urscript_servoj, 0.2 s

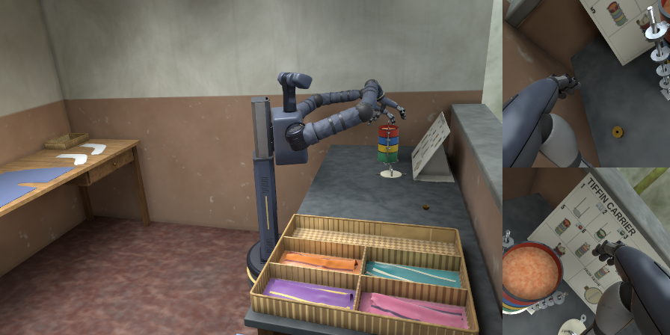R joints 109 7 -84 76 72 -90 69, 598 44 1049, 0 0 -100, 100 -3 0, 96, tips 15 -27 114, 21 121 114, 4 121 115, -13 122 112, -28 118 91. L joints 101 57 -92 84 87 -61 14, 640 328 942, -1 0 -100, -97 26 1, 96, tips 15 25 116, 21 -119 116, 4 -120 117, -13 -120 114, -28 -114 95. Torso joints 560. Base. Camera -106 -2141 1630, -4 94 -34, 100 1 -8
servoj([1.9075, 0.1298, -1.4638, 1.3303, 1.2545, -1.5779, 1.2122]) # right
rq_move(0) # right
set_thumb([0.015, -0.027, 0.114]) # right
set_index([0.021, 0.121, 0.114]) # right
set_middle([0.004, 0.121, 0.115]) # right
set_ring([-0.013, 0.122, 0.112]) # right
set_little([-0.028, 0.118, 0.091]) # right
servoj([1.7586, 1.0005, -1.6102, 1.4681, 1.5234, -1.0732, 0.2379]) # left
rq_move(0) # left
set_thumb([0.015, 0.025, 0.116]) # left
set_index([0.021, -0.119, 0.116]) # left
set_middle([0.004, -0.120, 0.117]) # left
set_ring([-0.013, -0.120, 0.114]) # left
set_little([-0.028, -0.114, 0.095]) # left
set_torso([0.560])
set_base([0.000, 0.000, 0.0000])

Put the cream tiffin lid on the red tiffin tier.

servoj([1.9157, 0.2519, -1.4861, 1.4598, 1.2738, -1.5960, 1.2568]) # right
set_middle([0.004, 0.121, 0.116]) # right
set_little([-0.029, 0.118, 0.092]) # right
servoj([1.7569, 0.9978, -1.6424, 1.4655, 1.5204, -1.0392, 0.2500]) # left
set_index([0.021, -0.118, 0.116]) # left
set_little([-0.028, -0.117, 0.093]) # left
set_base([0.000, 0.000, -0.0002])
